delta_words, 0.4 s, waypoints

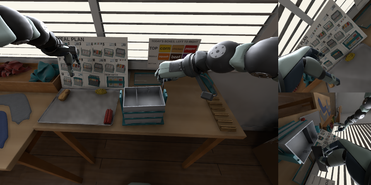R 93 280 339, -1 83 55, -99 -9 11, 0, tips 13 34 104, 20 45 105, 5 45 105, -8 36 47. L -273 283 421, -1 100 -1, 5 -1 -100, 54, tips 12 6 104, 13 -83 106, 5 -36 62, -8 -34 55. Base. Head 3 46. Camera 514, 0 72 70, 100 0 0

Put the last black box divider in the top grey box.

R left 45 down 32 near 13 tipaway 1 ccw 12t501511496i499494498m500496498r500500500 L right 0 close 1t500500500i499498500m500499500r500500499 B500500500
